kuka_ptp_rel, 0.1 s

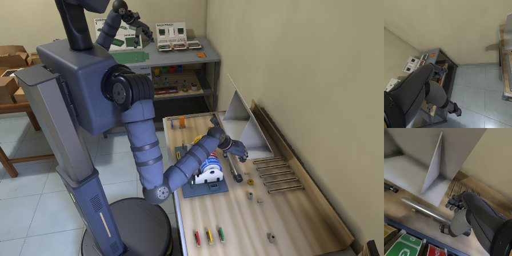R joints -18 26 14 117 14 -66 43, 422 -404 84, 13 16 -98, 79 -61 0, 47, tips 15 16 124, 21 78 125, 4 78 125, -13 79 122, -27 80 109. L joints 52 39 -13 115 46 -115 27, 528 295 421, 0 0 -100, -100 0 0, 96, tips 15 12 123, 21 -106 124, 4 -106 125, -13 -107 122, -28 -104 102. Torso joints 788. Base. Camera -305 -808 891, 58 53 -62, 67 -75 -1

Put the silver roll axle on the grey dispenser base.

R: PTP_REL {A1 0.11, A2 -0.23, A3 -0.28, A4 -0.25, A5 -0.34, A6 0.24, A7 0.05}
R: GRIP(47.2)
